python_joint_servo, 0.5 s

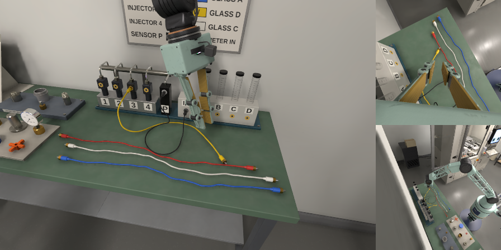R joints 39 44 84 -25 50 102, 670 -659 140, -13 -30 -94, -82 57 -6, 26. Torso joints 129. Base. Camera 160 -681 508, 78 11 -61, 16 -99 3
arm.servo_j([0.683, 0.770, 1.461, -0.430, 0.868, 1.779])
arm.gripper.move(0.026)
torso.move(0.129)
base.move(0.000, 0.000, 0.000)

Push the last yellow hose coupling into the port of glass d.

arm.servo_j([0.738, 0.883, 1.320, -0.441, 0.981, 2.038])
